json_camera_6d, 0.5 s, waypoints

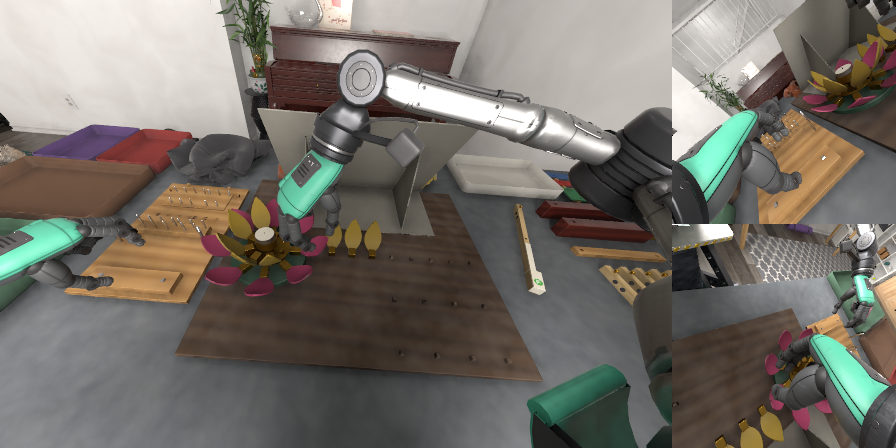R -29 19 369, 14 62 77, -86 46 -22, 24, tips 15 27 124, 24 66 125, 6 67 125, -10 40 66, -21 39 59. L -367 60 378, 10 37 92, -36 88 -31, 58, tips 15 -10 124, 24 -84 125, 6 -83 126, -10 -41 66, -21 -39 60. Base. Camera 428, 6 -71 -70
{"right": {"position": [-0.029, 0.019, 0.369], "rotation": [0.491, 0.637, -0.595, -0.861, 0.460, -0.218], "gripper": 0.024, "thumb": [0.015, 0.027, 0.124], "index": [0.024, 0.066, 0.125], "middle": [0.006, 0.067, 0.125], "ring": [-0.010, 0.040, 0.066], "little": [-0.021, 0.039, 0.059]}, "left": {"position": [-0.367, 0.060, 0.378], "rotation": [0.928, 0.302, -0.219, -0.360, 0.879, -0.314], "gripper": 0.058, "thumb": [0.015, -0.010, 0.124], "index": [0.024, -0.084, 0.125], "middle": [0.006, -0.083, 0.126], "ring": [-0.010, -0.041, 0.066], "little": [-0.021, -0.039, 0.060]}, "base": [0.000, 0.000, 0.000]}

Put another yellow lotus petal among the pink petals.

{"right": {"position": [0.001, 0.012, 0.382], "rotation": [-0.072, 0.700, -0.711, -0.985, 0.064, 0.163], "gripper": 0.024, "thumb": [0.015, 0.027, 0.124], "index": [0.025, 0.067, 0.125], "middle": [0.006, 0.067, 0.125], "ring": [-0.010, 0.040, 0.066], "little": [-0.021, 0.039, 0.059]}, "left": {"position": [-0.367, 0.060, 0.378], "rotation": [0.928, 0.302, -0.219, -0.360, 0.879, -0.314], "gripper": 0.059, "thumb": [0.016, -0.010, 0.124], "index": [0.024, -0.085, 0.125], "middle": [0.006, -0.084, 0.126], "ring": [-0.010, -0.041, 0.066], "little": [-0.022, -0.040, 0.059]}, "base": [0.000, 0.000, 0.000]}
